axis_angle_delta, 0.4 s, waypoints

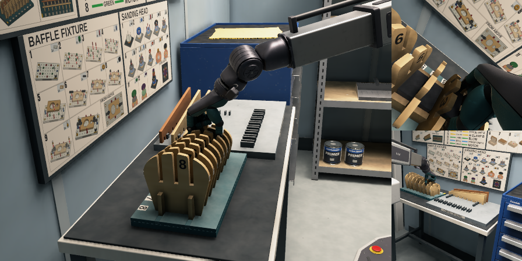R 776 209 104, -1 0 -100, 99 -15 -1, 28, tips 14 12 123, 15 77 123, 7 32 70, -8 29 64, -17 31 56. Base. Camera 625 1204 518, 16 -92 -36, -99 -15 -4

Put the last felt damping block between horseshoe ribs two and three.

position: 0.0 0.0 0.0; gripper: 3.1; thumb: 0.0 -0.3 0.0; index: 0.0 0.2 0.0; middle: 0.0 0.0 0.0; ring: -0.1 -0.1 -0.1; little: 0.0 0.0 0.1
base: 0.0 0.0 0.0
